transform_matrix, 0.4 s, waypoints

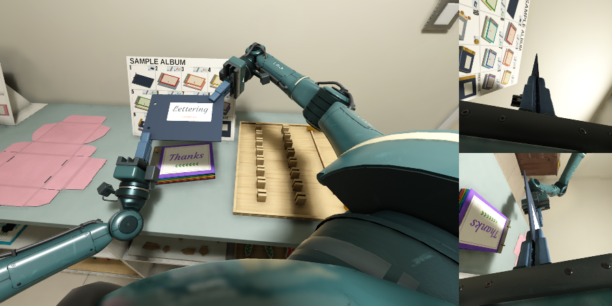R 512 -296 232, -23 92 -31, -29 24 93, 2. L 520 -92 181, 72 -58 38, -30 24 92, 3. Base. Head -36 44. Camera 96 -48 487, 58 -42 -70, -59 -81 0
right matrix: -0.928 -0.293 -0.230 0.512 -0.304 0.241 0.921 -0.296 -0.214 0.925 -0.313 0.232; gripper: 0.002
left matrix: 0.625 -0.298 0.721 0.520 0.780 0.238 -0.578 -0.092 0.001 0.924 0.382 0.181; gripper: 0.003
base: 0.000 0.000 0.000
head: -0.627 0.768

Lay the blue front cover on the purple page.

right matrix: -0.928 -0.292 -0.231 0.512 -0.304 0.235 0.923 -0.296 -0.216 0.927 -0.307 0.232; gripper: 0.018
left matrix: 0.625 -0.298 0.721 0.520 0.780 0.237 -0.579 -0.092 0.002 0.925 0.381 0.181; gripper: 0.000
